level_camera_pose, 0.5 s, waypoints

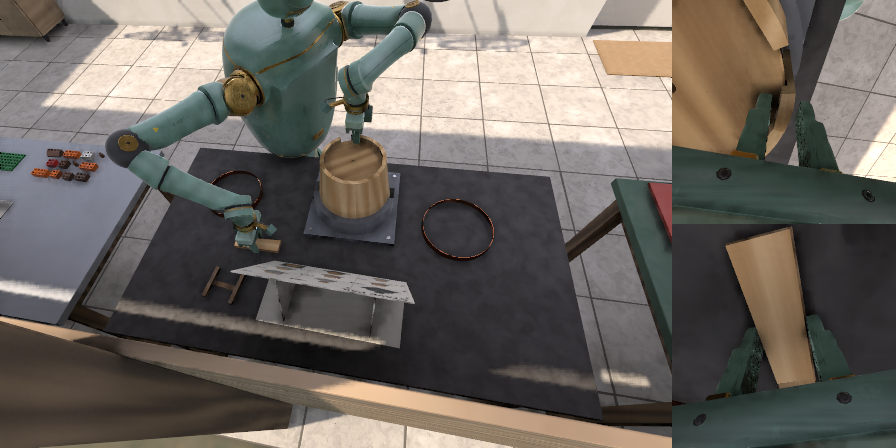R -319 929 509, 0 100 0, -14 0 -99, 40. L 20 704 751, 2 99 12, 16 -12 98, 23. Base. Camera 943, -5 85 53, 100 6 0
R420732377500600500486500401040 L505676438502599512516488598023 B500500500

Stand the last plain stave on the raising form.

R433709377522597510447520418029 L509658434493600496529506595030
